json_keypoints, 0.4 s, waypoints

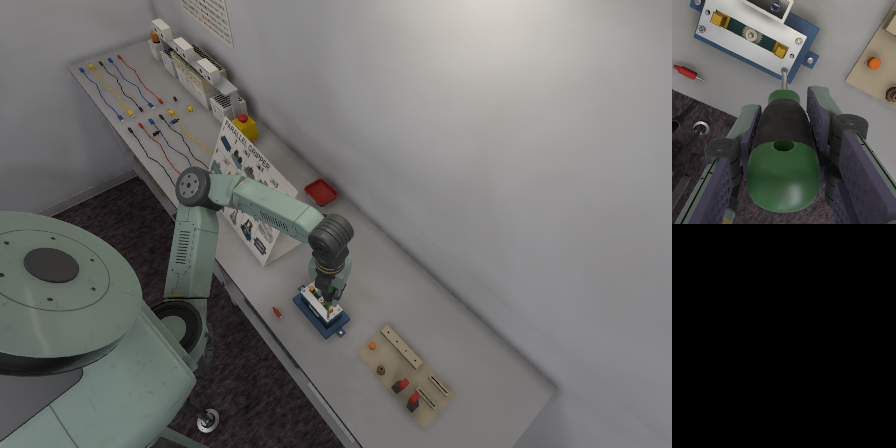R 548 -140 230, 0 0 -100, 34 -94 0, 30. Base. Camera 232 -424 1094, 45 39 -81, 68 -73 3
{"arm": {"points": [548.4, -140.3, 350.5, 539.9, -116.6, 230.5, 557.1, -163.5, 230.5]}, "base": [0.0, 0.0, 0.000]}

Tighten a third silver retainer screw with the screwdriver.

{"arm": {"points": [548.6, -140.7, 344.3, 544.2, -131.4, 224.3, 553.3, -149.6, 224.3]}, "base": [0.0, 0.1, 0.000]}
